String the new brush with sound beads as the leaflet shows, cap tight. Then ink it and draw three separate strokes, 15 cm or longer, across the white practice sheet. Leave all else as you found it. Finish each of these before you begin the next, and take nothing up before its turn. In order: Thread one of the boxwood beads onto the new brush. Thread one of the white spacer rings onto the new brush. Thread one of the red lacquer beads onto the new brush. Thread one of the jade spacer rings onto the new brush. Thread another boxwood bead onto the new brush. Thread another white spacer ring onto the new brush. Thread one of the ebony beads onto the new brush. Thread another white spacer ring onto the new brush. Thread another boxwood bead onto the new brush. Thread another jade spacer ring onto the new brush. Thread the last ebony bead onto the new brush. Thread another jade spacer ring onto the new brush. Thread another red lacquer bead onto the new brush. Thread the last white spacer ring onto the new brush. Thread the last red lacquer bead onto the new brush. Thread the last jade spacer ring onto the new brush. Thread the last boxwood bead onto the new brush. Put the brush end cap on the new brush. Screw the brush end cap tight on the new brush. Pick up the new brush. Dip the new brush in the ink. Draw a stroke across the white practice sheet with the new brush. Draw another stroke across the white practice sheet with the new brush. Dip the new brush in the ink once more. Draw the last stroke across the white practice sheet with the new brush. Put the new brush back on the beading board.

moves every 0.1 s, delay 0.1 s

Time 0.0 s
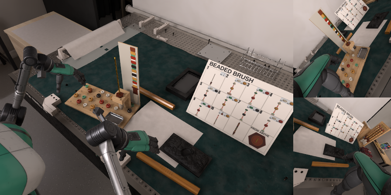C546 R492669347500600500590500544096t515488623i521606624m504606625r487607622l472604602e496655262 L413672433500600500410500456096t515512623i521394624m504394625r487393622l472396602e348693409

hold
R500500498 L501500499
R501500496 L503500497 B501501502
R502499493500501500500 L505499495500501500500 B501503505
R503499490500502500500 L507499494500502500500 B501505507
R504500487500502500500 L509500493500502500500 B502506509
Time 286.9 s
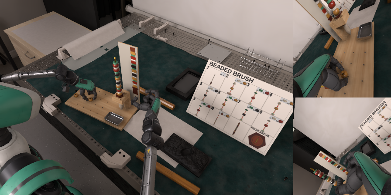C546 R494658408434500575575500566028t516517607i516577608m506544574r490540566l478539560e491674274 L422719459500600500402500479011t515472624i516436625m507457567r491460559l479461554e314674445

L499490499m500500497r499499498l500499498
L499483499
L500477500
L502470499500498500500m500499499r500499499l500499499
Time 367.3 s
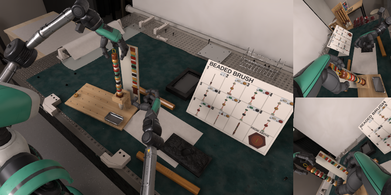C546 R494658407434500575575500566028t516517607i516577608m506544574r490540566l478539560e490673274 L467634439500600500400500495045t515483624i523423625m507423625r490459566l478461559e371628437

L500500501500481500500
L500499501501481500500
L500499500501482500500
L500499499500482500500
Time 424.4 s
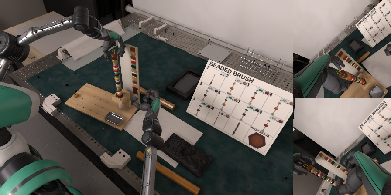C546 R494658408434500575575500566028t516517607i516577608m506544574r490540566l478539560e490673274 L467634439500600500431500428039t515480624i524427625m506426625r490460566l479461560e371617429

Lt500496500i500504500m500504500
Lt500496500i500504500m500504500
Lt500496500i500504500m500504500
Lt500496500i500504500m500504500
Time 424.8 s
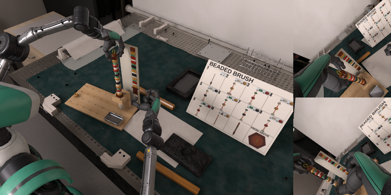C546 R494658408434500575575500566028t516517607i516577608m506544574r490540566l478539560e490673274 L467634439500600500431500428030t515476624i524432625m506431625r490460566l479461560e371617429

Lt500496500i500504500m500504500
Lt500495500i500504500m500504500
Lt500495500i500505500m500504500
Lt500498500i500505500m500504500
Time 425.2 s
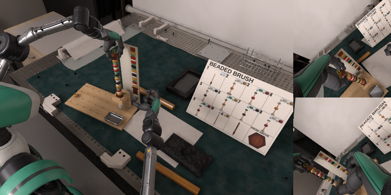C546 R494658407434500575575500566028t516517607i516577608m506544574r490540566l478539560e490673274 L467633439500600500431500428021t515472625i524436625m506435625r490460566l479461560e371617429

Lt501493498i499503499m500502499
Lt502475491i498510496m500509496r500500497l500500498
Lt505461482i497517493m499516492
Lt506458478i497521491m499519490r500500497l500500497
Lt505460479i496521491m499521490r500500497
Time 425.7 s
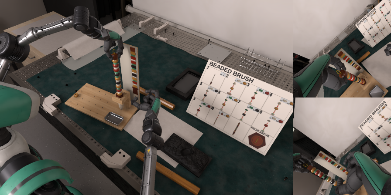C546 R494658408434500575575500566028t516517607i516577608m506544574r490540566l478539560e490673274 L467634439500600500430500428016t515468624i524438625m505436625r490460564l479461558e371617429

Ll501499498
L500499500500502500500r500500497l501499498
L500499500500505500500l500499498
L500499500500507500500t506462480i497521491r500499497l500500498
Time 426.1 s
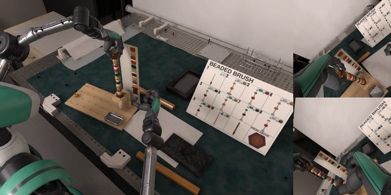C546 R494658407434500575575500566028t516517607i516577608m506544574r490540566l478539560e490673274 L467634439500600500429500430015t514467623i523438625m501436625r490459561l479460555e371618430

L499499500500508500500
L499500500500508500500m504521489r500499497l500500498
L499500500500508500500
L499500499500509500500
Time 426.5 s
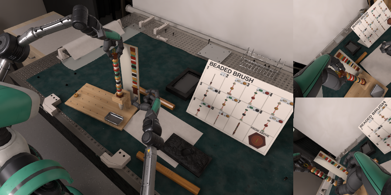C546 R494658407434500575575500566028t516517607i516577608m506544574r490540566l478539560e490673274 L467634439500600500420500439015t515467624i520438625m499438624r490459557l479459552e369619432

L500500499500509500500t504462480i500522491r500499499l500499499
L500500500500508500500
L500500500500507500500t500464482i500521492m506517491r500499499l500499499
L500500500500506500500t498472488i498515494m506515493r500499499
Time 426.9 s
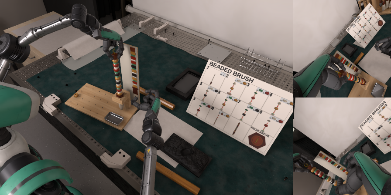C546 R494658408434500575575500566028t516517607i516577608m506544574r490540566l478539560e490673274 L467634439500600500414500448013t517466623i523439625m499438624r490458556l478458551e369621433

L500499500500504500500t497474489i497513495
Lt498472488i496514495m503517492
Lt499467485i496516494m502519491
Lt500463481i496518492m502521489
